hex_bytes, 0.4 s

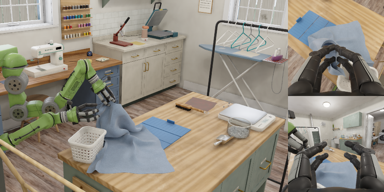R -220 720 1614, 97 -20 16, 17 5 -98, 45, tips 18 -30 146, 18 30 147, -18 30 147, -18 -30 147. L -155 737 1785, 61 79 -5, -8 0 -100, 0, tips 18 2 147, 18 -8 149, -18 -7 147, -18 9 147. Camera 1924, 2 36 93, 100 -5 0

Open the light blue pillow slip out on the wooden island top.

7156F77C98EC7E981BA41800800800800800800800800800800800800800800800800800800FFF800800800800800800800800800800800800
